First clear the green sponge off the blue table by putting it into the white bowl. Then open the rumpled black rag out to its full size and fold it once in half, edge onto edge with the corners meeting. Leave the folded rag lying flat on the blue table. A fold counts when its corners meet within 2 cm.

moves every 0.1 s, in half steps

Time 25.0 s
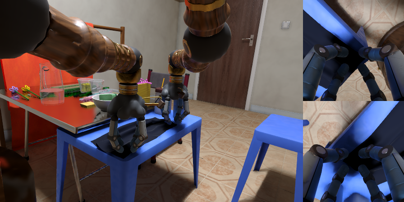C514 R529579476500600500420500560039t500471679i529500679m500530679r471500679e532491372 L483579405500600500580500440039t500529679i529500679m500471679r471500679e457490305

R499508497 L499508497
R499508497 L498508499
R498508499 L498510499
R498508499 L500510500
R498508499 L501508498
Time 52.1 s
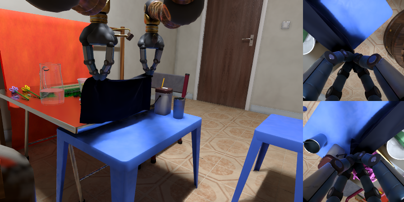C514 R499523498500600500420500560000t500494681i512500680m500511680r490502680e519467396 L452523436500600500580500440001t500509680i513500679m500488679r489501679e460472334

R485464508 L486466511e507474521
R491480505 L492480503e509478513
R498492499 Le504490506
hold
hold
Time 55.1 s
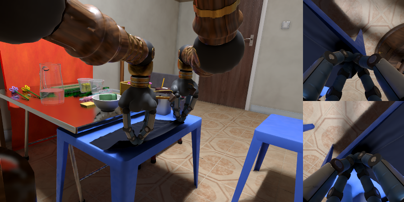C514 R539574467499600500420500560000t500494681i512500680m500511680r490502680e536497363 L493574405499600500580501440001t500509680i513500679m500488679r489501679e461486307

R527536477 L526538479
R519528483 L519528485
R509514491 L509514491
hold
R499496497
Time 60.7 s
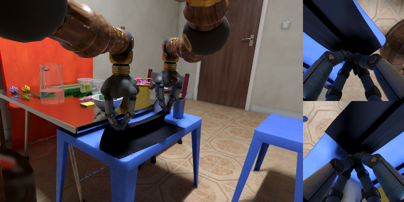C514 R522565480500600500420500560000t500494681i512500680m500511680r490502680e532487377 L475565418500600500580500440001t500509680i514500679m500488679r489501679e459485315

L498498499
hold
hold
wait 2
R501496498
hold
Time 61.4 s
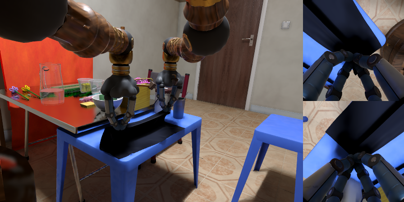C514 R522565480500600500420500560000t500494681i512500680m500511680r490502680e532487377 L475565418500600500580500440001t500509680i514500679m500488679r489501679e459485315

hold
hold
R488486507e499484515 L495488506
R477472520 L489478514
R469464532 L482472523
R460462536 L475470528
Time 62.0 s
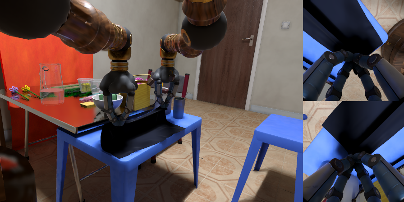C514 R518561485500600500420500560000t500494681i512500680m500511680r490502680e530483381 L473562422500600500580500440001t500509680i514500679m500488679r489501679e459484318

R452464543501498498500 L466474533
R451476541 L465484532
R472508522 L481508517
R498538499 L498530499
R523538476 L513530482
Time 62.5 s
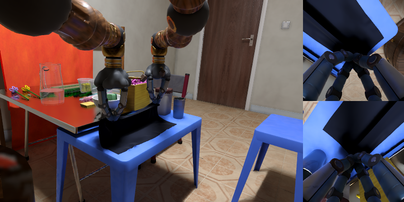C514 R510560492501600499420501560000t500494681i512500680m500511680r490502680e522475390 L467562428500600500580500440001t500509680i514500679m500488679r489501679e457483324

R538524463 L522520473e506502483
R539514461 L525510472
R533510465 L521506475
R525506472 L515506478
R518504477 L512504484
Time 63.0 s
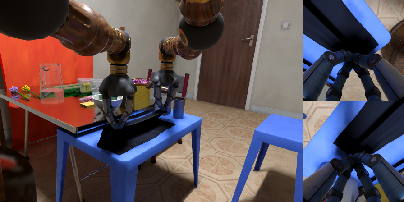C514 R519565484500600500420500560000t500494681i512500680m500511680r490502680e530485380 L473566421500600500580500440001t500509680i514500679m500488679r489501679e458484318

R511502487
hold
hold
L499498497
hold
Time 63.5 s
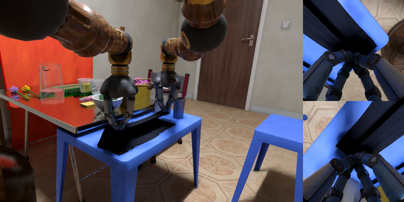C514 R520566482500600500420500560000t500494681i512500680m500511680r490502680e531486378 L474566420500600500580500440001t500509680i514500679m500488679r489501679e459485317

hold
hold
R507500499 L507502499500498500500
R516506499 L517506497
R523510498 L526508497500498500500
R528512498500498500500 L530510497
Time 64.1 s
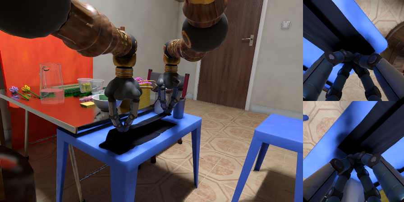C514 R524568482500600500420500559000t500494681i512500680m500511680r490502680e532485379 L479568420500600500581500441001t500509680i513500679m500488679r489501679e459484318

R528516498 L531512495501498498500
R526520497 L528514493
R520524496 L521514494
R510528498502498501500 L511516496
R499528493 L499518493
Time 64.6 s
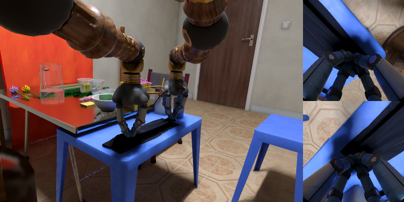C514 R530576482500600500419500558000t500494681i512500680m500511680r490502680e532484380 L484572419500600500581500442001t500509680i513500679m500488679r489501679e459483319

R493526488 L491520487500498500500
R488524483 L488520483
R486520482 L490520484
R490510488 L494522490
R497502496 L495522497
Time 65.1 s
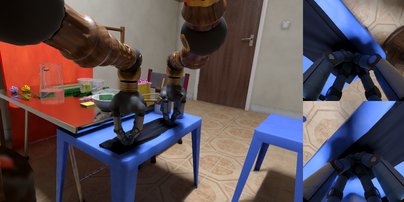C514 R527581479500600500419500558000t500494681i512500680m500511680r490502680e531488377 L482579416500600500582500442001t500509680i513500679m500488679r489501679e457486317

R499500497 L497518501
L499514502
hold
hold
R499498497 L499498497
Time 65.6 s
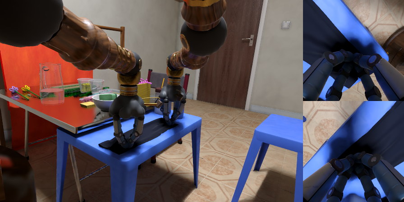C514 R527581479500600500419500558000t500494681i512500680m500511680r490502680e530488377 L482581416500600500582500442001t500509680i513500679m500488679r489501679e456487318

hold
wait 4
R501500498t500525484i467500476m500467476r532498477 L496498494t500477485i468500478m500532478r530499478
R504500502t500511491i481500486m500481486r518498487 L494498490t500490492i481500487m500518487r517499487
R504500502t500493497i501500495m500502495r496498497 L493498488t500506497i500500496m500498496r497499496
R504500502t500484499i511500499m500512499r485498501 L493500488t500514499i510500499m500489499r488499499e504500491
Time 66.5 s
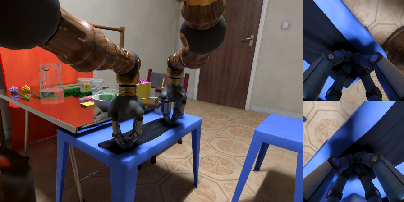C514 R528582479500600500419500558000t500492680i513499679m500512678r489501678e530487378 L481581415500600500582500442004t500511678i514500678m499487678r488501678e456488316

R505498503t500483499i513501500m500514500r488499500 L493500488t500515501i511500501m501487501r487498501
R505494504r491500501 L494498486t500511501i511500502
R503494504i504500501m500504501 L491496487t500503500i504500501m500496501r496500501
R504496502t500499500 L492498489i500499500
R504498500t500501500r501500500 L493500488t500499500i498500500r501500500
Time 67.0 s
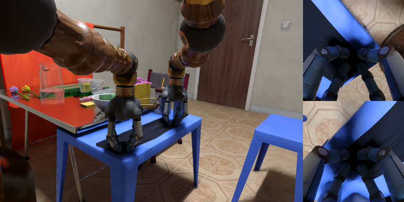C514 R529582481500600500419500558030t500475679i524500679m500524679r476500679e530485379 L480582412500600500582500442030t500525679i525500679m500476679r476500679e456489312

R504498502t500504499i495500498m500496498r506500498 L491498487i499500500
R504496502t500506497i493500496m500493496r508500496 L493498488
R504492502t500504498i494500497m500494497r506500497 L495494488
R503468499i498500499m500498499r502500499 L497470492
R504440493t500500501m500501501r499500501e525500490 L503442495
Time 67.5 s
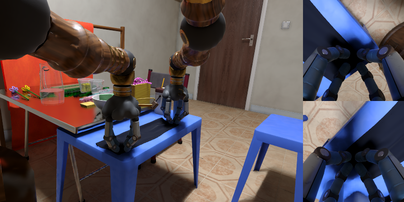C514 R531579482500600500419500558018t500480676i518500676m500518676r483500676e531485379 L478579409500600500582500442029t500524679i524500679m500476679r476500679e456490308

R511420481t500496502i506500503m500506503r493500503e537510474 L520422492
R522414464t500496502m500505503e540518464 L537414487
R529422450r495500502 L552422481
R534436443 L561434479
R533450445 L558450482
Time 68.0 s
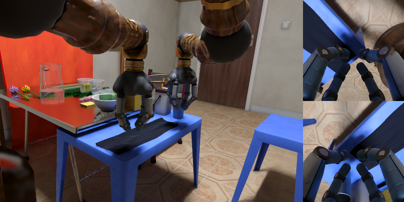C514 R537559472500600501419499558027t500476679i524500679m500523679r477500678e542492366 L489559405500600500582500442029t500524679i524500679m500476679r476500679e464484304

R529458454 L551458482
R523466462 L541466484
R517472470 L530472488
R509484482 L514484494
hold
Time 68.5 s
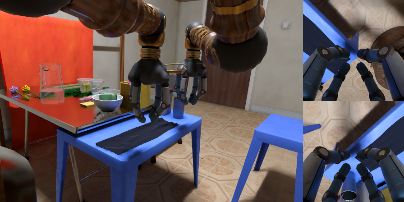C514 R543550463500600501419499558028t500476679i524500679m500523679r477500679e545495359 L499550402500600500582500442029t500524679i524500679m500476679r476500679e468479302

hold
hold
R497494492t500497500i503500500m500503500r496500500
R496488485t500491500i509500500m500509500r491500500
R495486478t500487500i513500500m500513500r487500500
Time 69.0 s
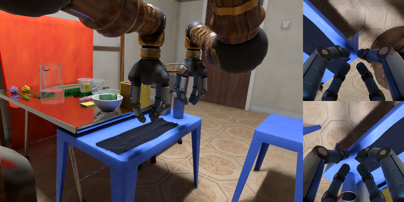C514 R543550461500600500419500558034t500473679i527500678m500526679r473500678e545496358 L499550402500600500582500442029t500524679i524500679m500476679r476500679e468479302

R493484474
R493484472 L501498498
R493484472
R493484474
R495484478
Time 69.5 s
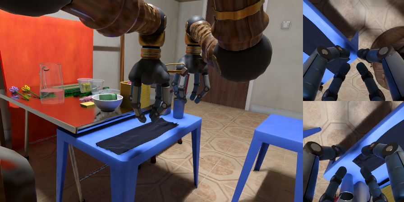C514 R541546454500600501419499558055t500463679i537500679m500537679r463500679e545500353 L500550402500600500582500442029t500524679i524500679m500476679r476500679e468479302

R495488482
R496492485 L498498499
R497494492
hold
hold
hold
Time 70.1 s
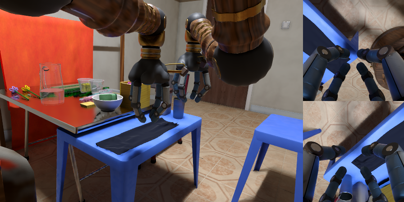C514 R541544451500600500419500558055t500463679i537500679m500537679r463500679e544501351 L500550402500600500582500442029t500524679i524500679m500476679r476500679e468479303

hold
R490508506t500505500i495500500m500495500r505500500 L491506505
R484520514t500511500i489500500m500489500r511500500 L481516511
R477530524t500512500i488500500m500488500r512500500 L473526518e493504519
R472538531t500512500i488500500m500488500r512500500 L469530523
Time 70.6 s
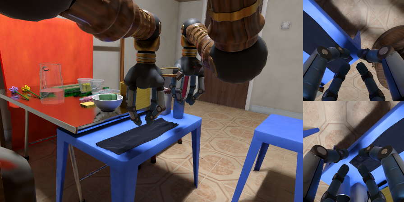C514 R537550456500600500419500558033t500474679i527500679m500527679r473500679e543500353 L496555406500600500582500442029t500524679i524500679m500476679r476500679e467480305

R465544534t500512500i488500500m500488500r512500500 L465534527
R465546536t500503499i495500498m500494498r505500498 L459538529
R464548538t500510495i484500492m500484492r516500492e488484534 L460540527
R466548537t500502500i496500500m500497500r503500500 L462540528
R472552531t500506498i493500497m500493497r507500497 L468542524
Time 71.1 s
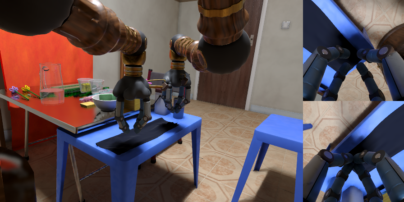C514 R528564466500600499419500558009t500485677i513500677m500513677r486500677e539497362 L485566414500600499582500442029t500524679i524500679m500476679r476500679e462483312

R477554524t500510494i486500491m500485491r514500491 L475546519
R483552516t500499501i501500501m500501501r499500501 L483546512
R491550509t500498501i501500501m500501501r499500501 L488544505
R496542505501500498500t500498502i502500502m500502502r498501502 L495538502
R497532501t500498501i504500502m500503502r496501502 L496530500
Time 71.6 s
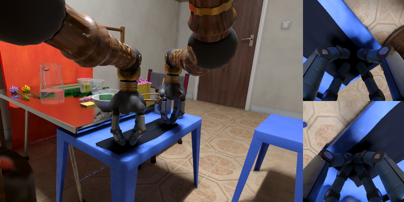C514 R525578470500600499419501558008t500485678i513500677m500513677r487500677e534495367 L482579417500600500582500442029t500524679i524500679m500476679r476500679e457486317

R500524500t500503499i497500498m500496498r503500498 L498522499
R502516501t500499501i502500502m500502501r498500502 L499516497
R505506504t500501499i498500499m500497498r502500499
R508500511t500504498i494500497m500494497r506500497 L498500499
R512496517t500499501i502500501m500503501r498500501
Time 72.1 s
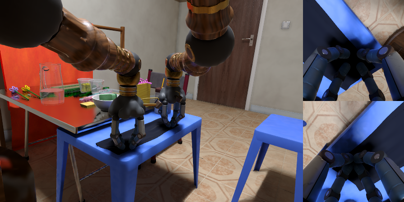C514 R526582472500600499419501558005t500487677i512500676m500511676r488500676e533494369 L482582417500600500582500442029t500524679i524500679m500476679r476500679e456487318

R515496519r497500502
R517496519m500504502
R516496521
R515498519
R517496519
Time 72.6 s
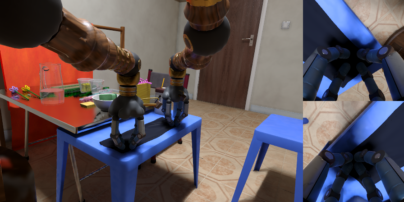C514 R531582478500600499419501558011t500485679i516500678m500516678r485500678e532487377 L482582417500600500582500442029t500524679i524500679m500476679r476500679e456487318

R514492516
R511486514r499500501
R506480505
R502474501
R501476498
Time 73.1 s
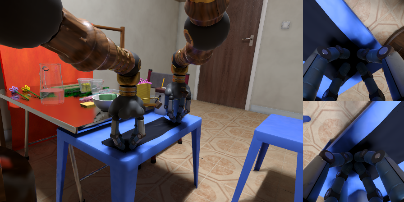C514 R533578481500600500419501558012t500485679i516500678m500516678r484500679e533484379 L482582417500600500582500442029t500524679i524500679m500476679r476500679e456487318

R501480498
hold
hold
hold
hold
R500476491t500494500i506500500m500506500r495500499 L499474497e511488501
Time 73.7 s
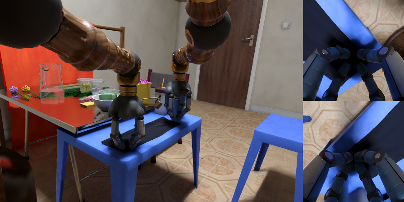C514 R534576481500600499419501558012t500484679i516500678m500516678r484500679e533484379 L482581417500600500582500442029t500524679i524500679m500476679r476500679e456487318

R501454485t500488500i511500500m500511500r489500499 L502448496e519484494
R506436474t500484500i516500500m500516500r484500500 L509430491e522484486
R509430460t500484500i517500501m500517501r483500501 L515424483e525482481
R514430444 L530426470
R515438432e532530444 L539438461
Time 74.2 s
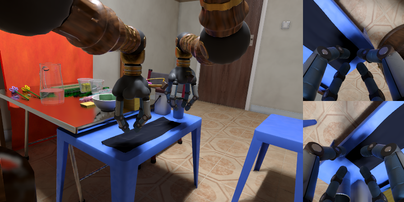C514 R536558471501600501419500558053t500463679i536500679m500536679r464500679e541491368 L487563412501600500582500442029t500524679i524500679m500476679r476500679e462483311

R517446428 L541450458
R517454433497500501500 L538456458
R514462444 L533462465
R512466452 L528468469
R509472460 L523474476
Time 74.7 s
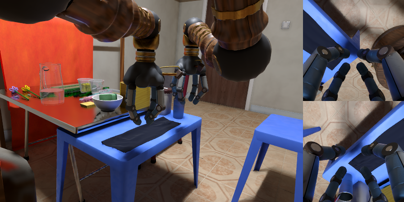C514 R540547455500600501419500558055t500463679i537500679m500537679r463500679e545499354 L497552402500600500582500442029t500524679i524500679m500476679r476500679e467481302

R507478468 L516480481
R504488482 L508488488
hold
hold
hold
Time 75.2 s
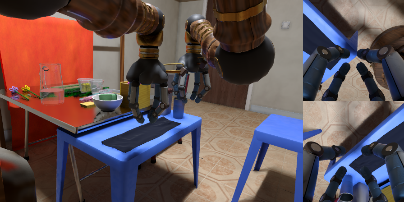C514 R541545452500600500419500558055t500463679i537500679m500537679r463500679e545500351 L498550401500600500582500442029t500524679i524500679m500476679r476500679e468480300

hold
hold
hold
R496498498
hold
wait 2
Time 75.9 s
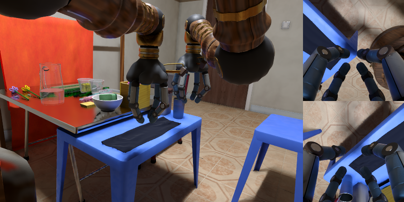C514 R541545452500600500419500558055t500463679i537500679m500537679r463500679e545500352 L498550401500600500582500442029t500524679i524500679m500476679r476500679e468480300

hold
hold
hold
hold
hold
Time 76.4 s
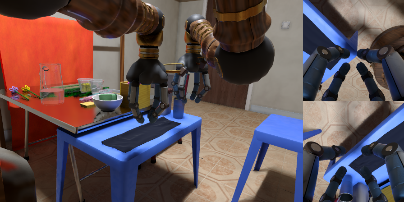C514 R541545452500600500419500558055t500463679i537500679m500537679r463500679e545500352 L498550401500600500582500442029t500524679i524500679m500476679r476500679e468480300

done
